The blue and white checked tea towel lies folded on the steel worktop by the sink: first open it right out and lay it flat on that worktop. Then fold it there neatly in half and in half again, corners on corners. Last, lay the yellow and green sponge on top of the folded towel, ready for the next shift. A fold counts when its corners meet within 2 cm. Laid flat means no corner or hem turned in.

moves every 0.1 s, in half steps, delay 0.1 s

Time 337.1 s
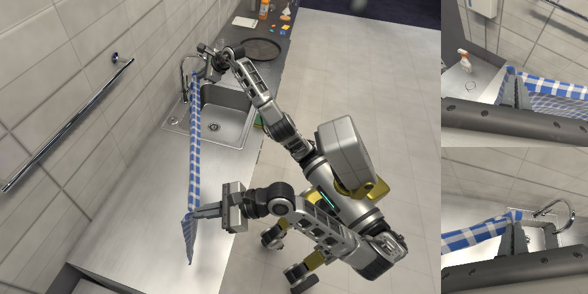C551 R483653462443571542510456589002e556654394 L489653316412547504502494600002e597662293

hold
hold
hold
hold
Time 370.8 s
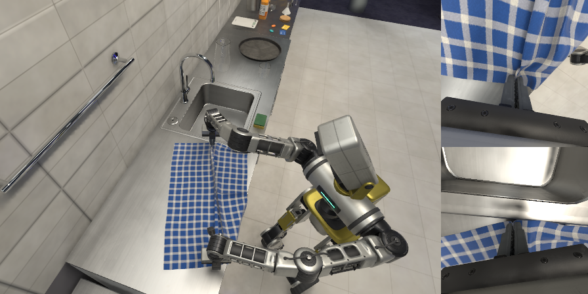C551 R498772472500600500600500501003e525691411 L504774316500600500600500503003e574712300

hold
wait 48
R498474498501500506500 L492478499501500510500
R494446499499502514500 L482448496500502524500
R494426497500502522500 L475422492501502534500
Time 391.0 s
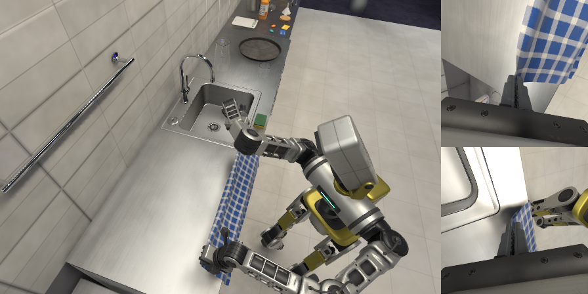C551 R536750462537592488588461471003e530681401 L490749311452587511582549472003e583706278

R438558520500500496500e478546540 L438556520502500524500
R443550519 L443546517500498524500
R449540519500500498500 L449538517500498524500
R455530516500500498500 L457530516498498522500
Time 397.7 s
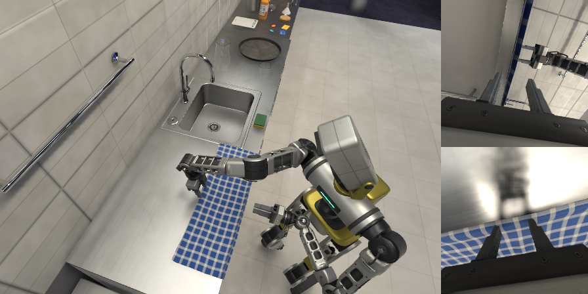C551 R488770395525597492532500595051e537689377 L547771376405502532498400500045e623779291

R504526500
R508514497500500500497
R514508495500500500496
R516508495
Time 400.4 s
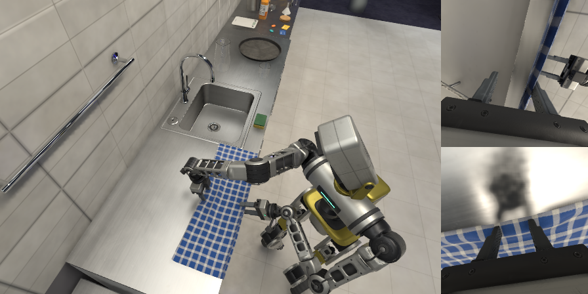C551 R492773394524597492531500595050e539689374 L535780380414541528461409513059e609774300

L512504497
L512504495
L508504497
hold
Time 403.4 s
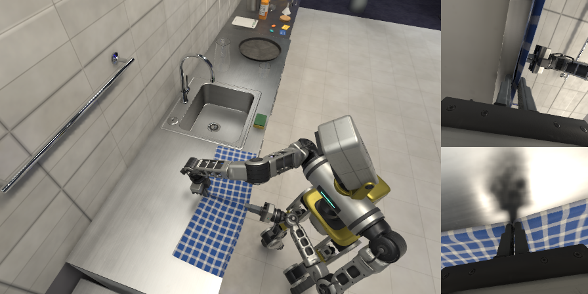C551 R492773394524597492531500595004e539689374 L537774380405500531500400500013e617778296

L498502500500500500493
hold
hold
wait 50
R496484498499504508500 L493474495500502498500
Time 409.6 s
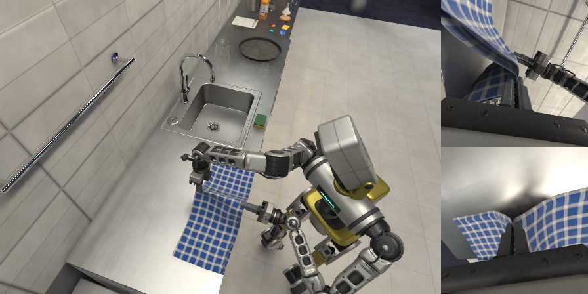C551 R485747385493598480537521590004e552673370 L529745368407501538499400500003e605765283

R465424451479504512500 L465424447500504502500
R465424449479504510500 L465424445500504500500
R463426449477504510500 L463428445500504500500e487420447
R461430447477504510500 L461430443500504500500e495420448
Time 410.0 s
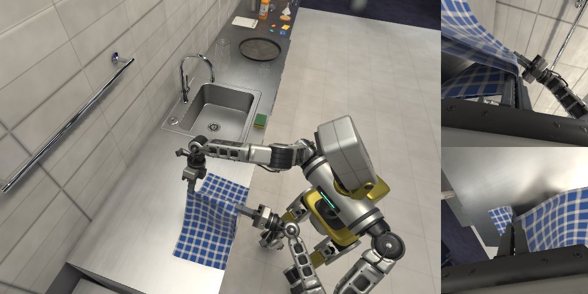C551 R476728373483591464538540583004e554667373 L520726355409500541500400500003e599750272

R461434443477504510500 L461432441500504500500
R459434441475504512500 L458436437500504500500
R458436439475504512500 L456440436500504500500
R456442436475504512500 L454444434500504500500
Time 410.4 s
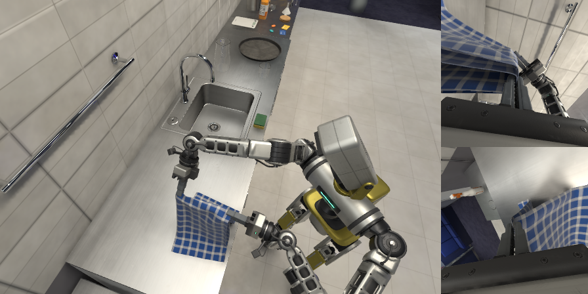C551 R467713360474582448536558573004e553665377 L511711342410500543500400500003e599733262

R452446434473502512500 L454448432500504500500
R450452432471502515500 L452452430
R450456434473504514500e474526502 L452458432500502500500
R454462438475504512500e474534496 L456464436
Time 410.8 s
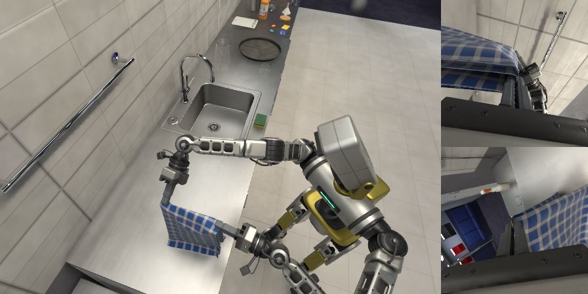C551 R457701346466567434531574560004e548668380 L501700327411500546500400500003e602717256

R461468443479502512500e472534499 L461470443500502500500
R466472455481500510500e474534504 L466476453
R471476462483502510500e476528504 L470478460
R475482466487502507500 L477482466
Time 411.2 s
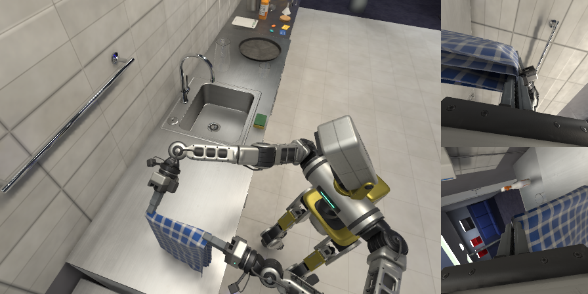C551 R448694334461554425525584547004e542675381 L492693315412500547500400500003e604700256

R481484472488500505500 L481484472
R489490485 L489490485
R496498496498500502500 L498498496
hold
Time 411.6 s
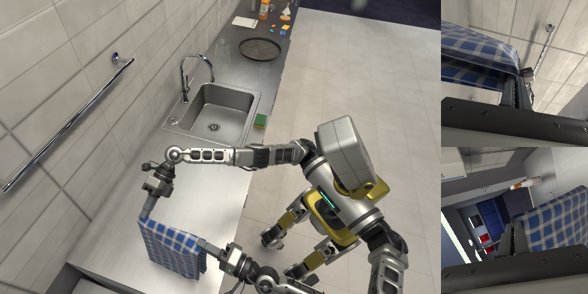C551 R445692329459547422523588541004e538680383 L489690310412500547500400500003e605688259

hold
hold
hold
L500500500
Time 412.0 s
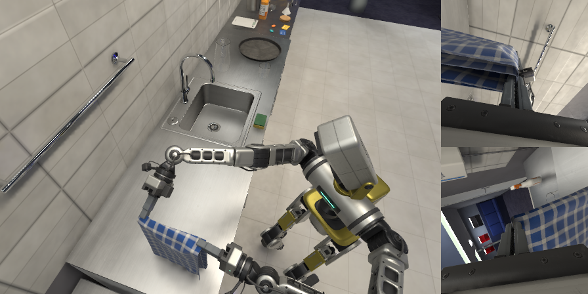C551 R445692329459547422523588541004e538680383 L489690310412500547500400500003e605688259

hold
L500500500500502500500
hold
hold
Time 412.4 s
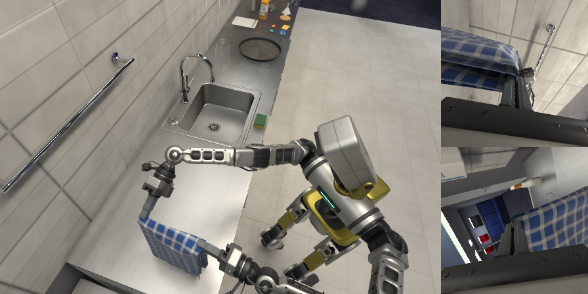C551 R445692329459547422523588542004e538680383 L489690310412500547500400500003e605688259

hold
hold
hold
hold
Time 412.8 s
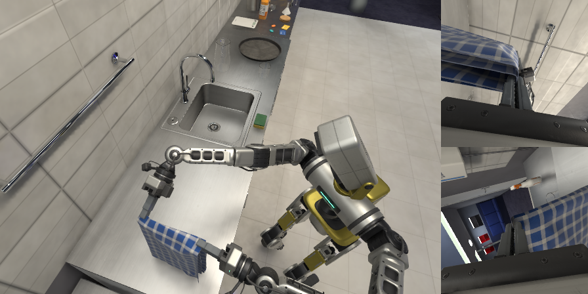C551 R445692329459547422523588542004e538680383 L489690310412500547500400500003e605687259

hold
hold
hold
hold
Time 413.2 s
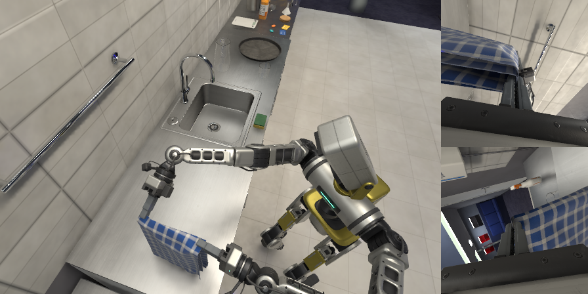C551 R445692329459547422523588542004e538680383 L489690310412500547500400500003e605687259

hold
hold
hold
hold
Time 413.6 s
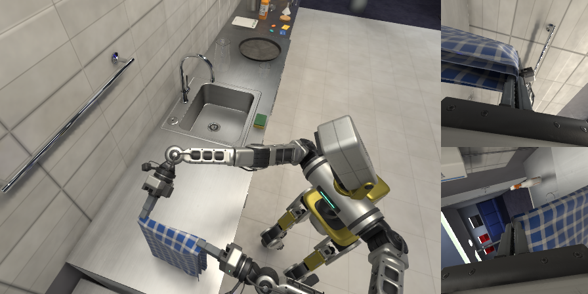C551 R445692329459547422523588542004e538680383 L489690310412500547500400500003e605687259

hold
hold
hold
hold
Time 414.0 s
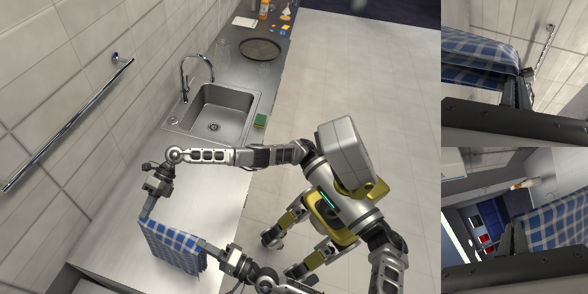C551 R445692329459547422523588542004e538680383 L489690310412500547500400500003e605687259

hold
hold
hold
hold
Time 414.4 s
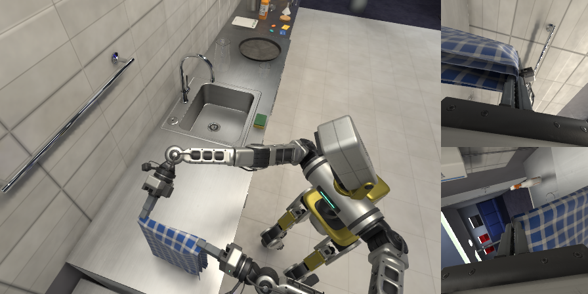C551 R445692329459547422523588542004e538680383 L489690310412500547500400500003e605687259

hold
hold
hold
hold
R500502504 L502502504
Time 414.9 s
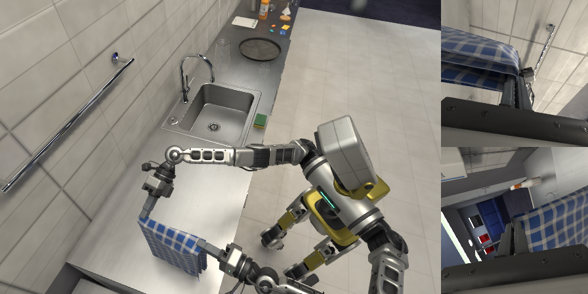C551 R445692329459547422523588542004e538680383 L489690310412500547500400500003e605687259

R510514521 L510516523
R522530542502502500500 L520532544
R529542554506500497500 L529542556
R532548561508500495500 L533546559
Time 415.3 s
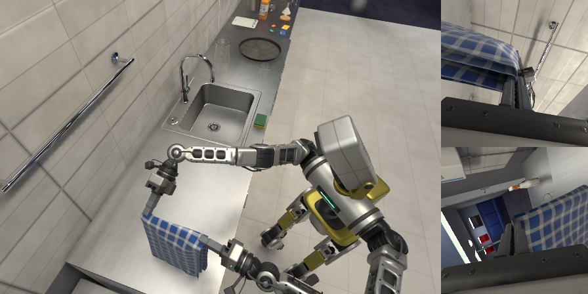C551 R447695334458547423523588542004e542676380 L491694316412501548499400500003e604697257

R534554565506500495500 L534550563
R534558565508500495500 L534552563
R534560563508500495500 L534556561498500502500
R534562563508500495500 L534560561492500503500
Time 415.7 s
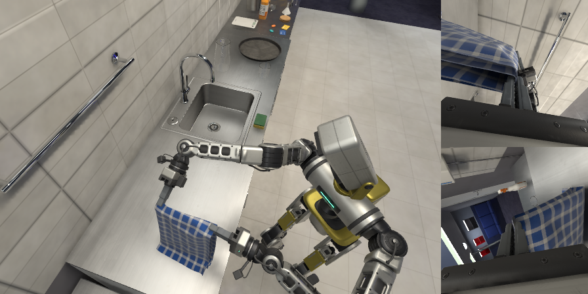C551 R454705346459552425525586545004e548671377 L498704327412501547499400500003e601721258

R534562561508498495500 L534562563488502503500
R532562561508498497500 L534562561484502503500
R532564561508500497500 L532564561480500506500
R532564561508500495500 L532564561478500506500
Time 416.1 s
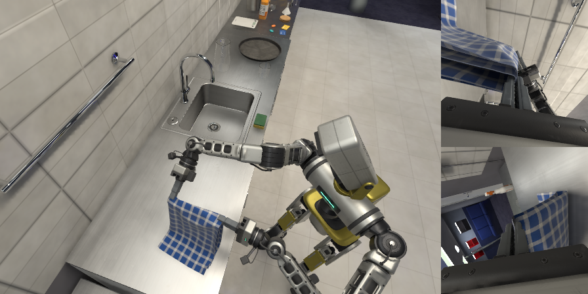C551 R462720362461557428527582551004e548670376 L506719342412503547502400509003e599736263

R532564561508500495500 L534564561478502506500
R532566561508500495500 L534564561476502506500
R531566559508500495500 L531564559472502506500
R531564559506500497500 L531564559471504509500
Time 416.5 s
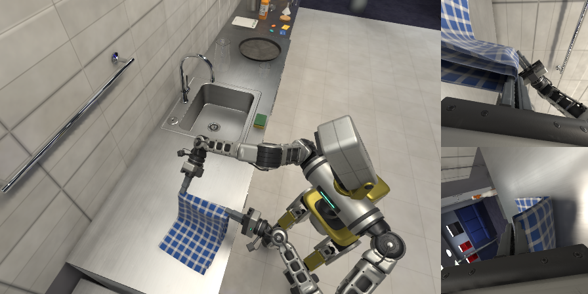C551 R468733374463562431529579555004e546672378 L512731354412506547506403523003e598746270

R534562561506500497500 L531564559467504513500
R534562561506500495500 L534564561461504516500
R531564559506500495500 L533564559455504518500
R531562559506500497500e472520527 L531562559450506521500
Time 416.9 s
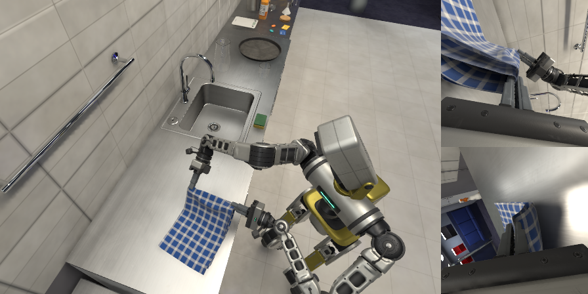C551 R477749389465566434532575558004e541676381 L520747369412510547516414549003e596752278

R531558559506500497500e473520531 L531558559446508525500
R531554559506500497500 L531554557444510527500
R531550559 L531548559448508525500
R531542559502500498500 L531540559454506520500
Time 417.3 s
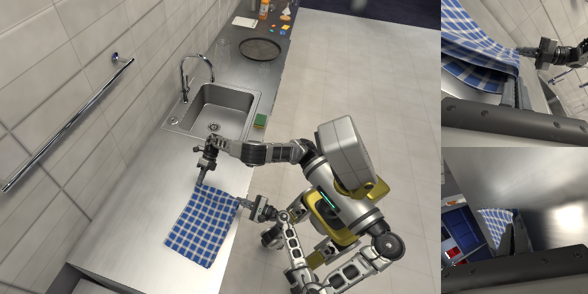C551 R484762402466570437533572561004e535681388 L527760382413513547533445577003e592753286

R529532556 L531530555465506515500e476494548
R526522548 L526520548477504512500e482496544
R522516538502500500500 L522514538485502507500
R517512531 L517512531488502505500
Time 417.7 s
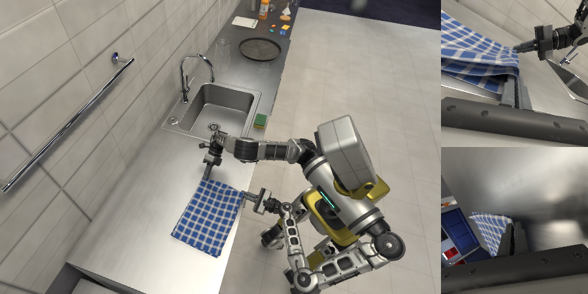C551 R490769414467570437533571562004e530686396 L534767394413514547542473587003e587752297

R510506517 L510508517492502503500
hold
hold
hold
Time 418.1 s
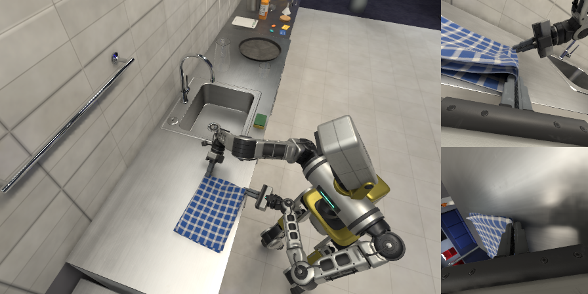C551 R493771418467571438533571562004e528687399 L536769399413515547544480588003e586753301

hold
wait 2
R500500500500500500513 L500500500500500500517
R500496500
R500492500
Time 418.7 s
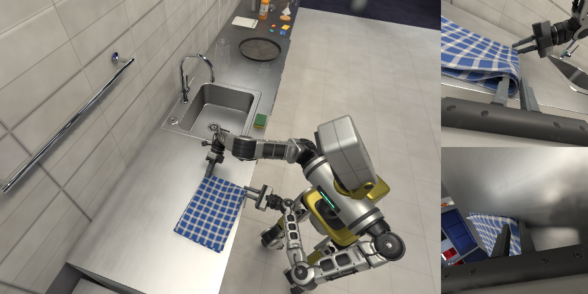C551 R493771418467571438533571562017e528687399 L536769398413515547544479588020e586753301

hold
R500494502500500500506 L504498498
R507476513 L517498490
R512458521502496502505 L532496479500500500504
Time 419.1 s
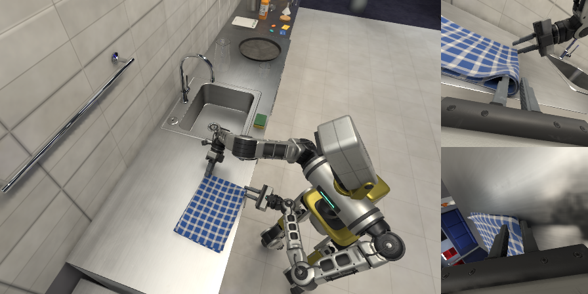C551 R493769419467571438533571562023e529686398 L537769398413515547544479588020e586753301

R497454494515478513500 L539490462502498498500
R478458460526458522500 L533484445504494496503
R468466439530448523500 L516478430503492494500
R466476433528446524504 L501474422503490492500
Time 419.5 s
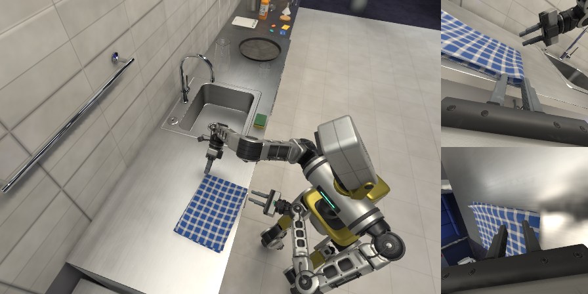C551 R491759415472576441511564576028e532682393 L544766388412516545541477588026e589754293

R464484429526446524500 L493472418505488490500
R461486425524444522500 L489474419505486490503
R461490423522444522500 L485474419505486491500
R461494421522444522500 L485474423505486491500
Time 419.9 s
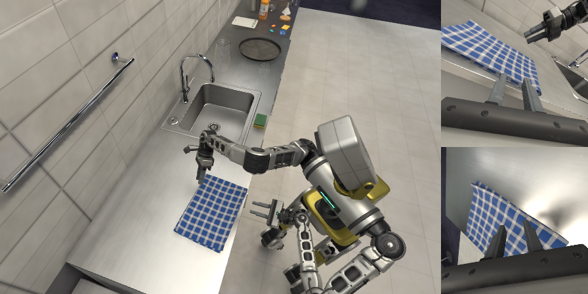C551 R483755399482583447466545583032e538683380 L543760370410521537530471591029e593749279

R460498417520444522500 L486476433505488493500e520470454
R460502413520444522503 L489482447504490496500
R460508413518446522500 L493490470
R462512411516446523500
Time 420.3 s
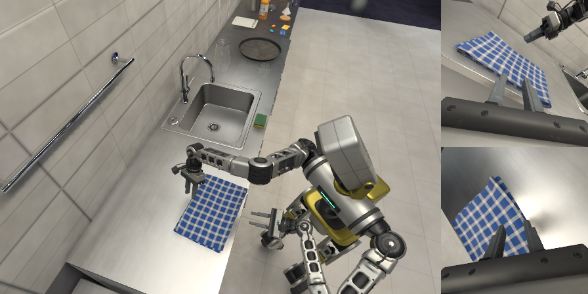C551 R474755380489589455428524565035e541687372 L540755357408525530522467592029e597743269

R462516413514448521500
R464518415514452521500
R467516429512460517500 L500500500
R475512444509470511500
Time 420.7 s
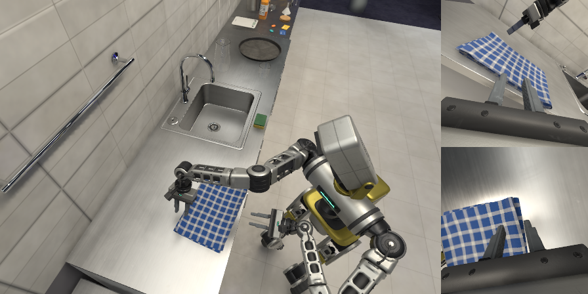C551 R466759361492592462406505533035e541695369 L540755357408524530522467592029e598742268

R485506471505484508500
hold
hold
hold
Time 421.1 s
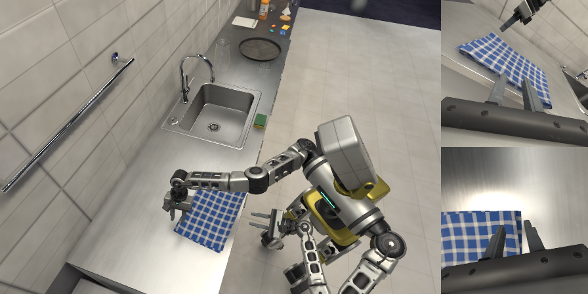C551 R463760356491593464403500523035e539699369 L540755356408524530522467592029e598742268

R497518492498502498494
R494536482498506498492
R494542482500506498500
R497538484
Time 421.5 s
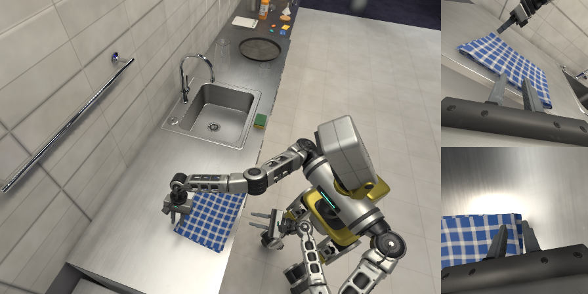C551 R462765353491593464403501526027e538701370 L540755356408524530521467592029e598742268

R497532488
R497526492
R499514494
R500504498
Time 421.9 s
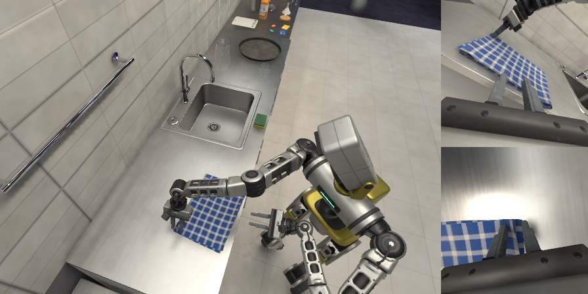C551 R462771351492593464403501526027e537705370 L540755356408524530522467592029e598742268

hold
R500500502500500500486
hold
R500498500
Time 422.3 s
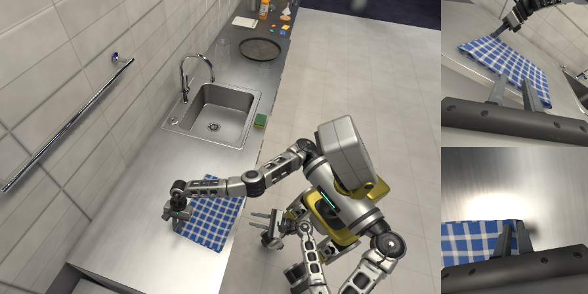C551 R462772351492593464403501526013e537706370 L540755356408524530522467592029e598742268

hold
R500500500500500500494
R500500500500500500494
R500500500500500500495
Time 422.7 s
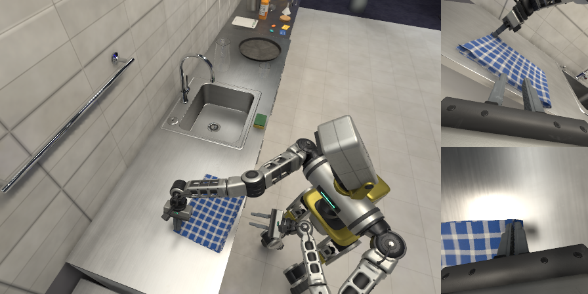C551 R462772351492593464403501526004e537706370 L540755356408524530522467592029e598742268

hold
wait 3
R494500501
R490500499
R488500499
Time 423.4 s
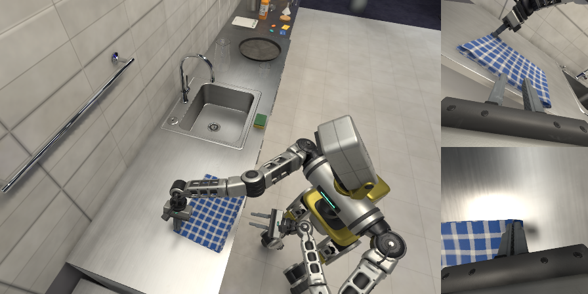C551 R462771351492593464403501526002e537706371 L540755356408524530522467592029e598742268

R490498499
R494500501
hold
hold
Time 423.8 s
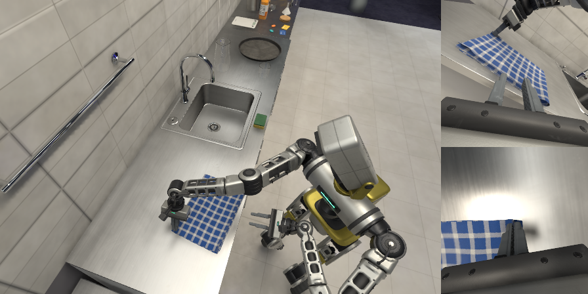C551 R460771351492593464403501526002e535707373 L540755356408524530522467592029e598742268

hold
R500500500500500500520 L485502489496502496500
L472506478489504493497
L463508473485506493500
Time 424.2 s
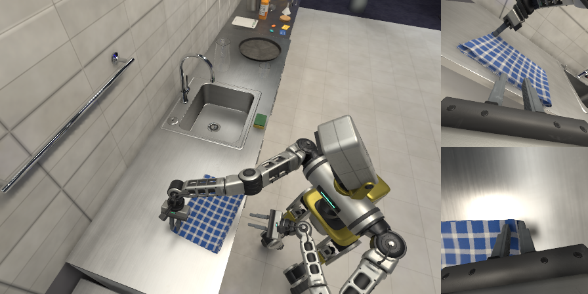C551 R459771351492593464403501526022e535707373 L538756355409527531522469592029e598741267

R498498498 L459508472485508491497
R489492493 L457506470485508491500
R483490491 L455508468483508491500
R482494496 L455510466483510489500
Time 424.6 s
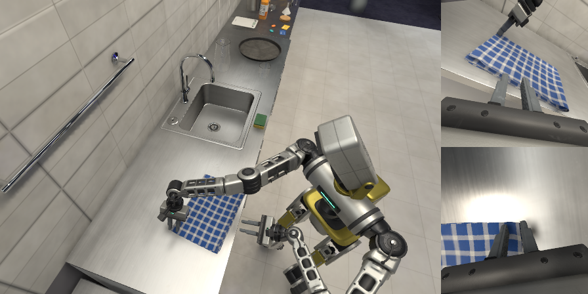C551 R458770350492593464403501526022e534708374 L529757348412536532525478594024e598732263

R482498500 L455510466483510489495
R484504503 L455510466483510489500
R488512505 L453510466483510489500
R492512503 L455508468483512491500
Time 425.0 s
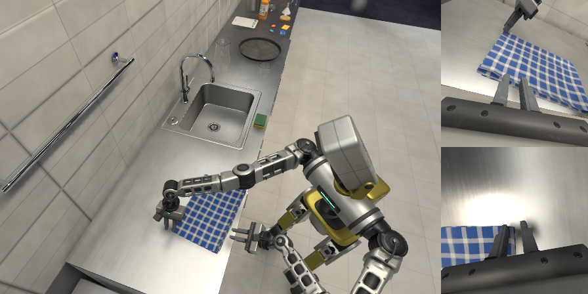C551 R455770350492593464403502526022e530711381 L520759342417546533531487594019e597720261

R496512500 L457508470485512491496
L461506471487510493500
R500498502 L463506473487508493500
R501480508 L470506477489508493500
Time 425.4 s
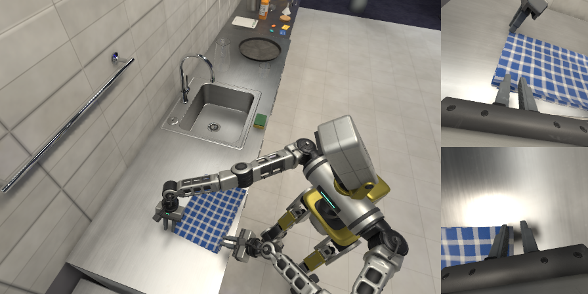C551 R454772350492593464403501526022e529713384 L509761334424555534539497592015e595708263

R503458512 L476504482491508495500
R505446514 L487502489
R503448514
R501470510
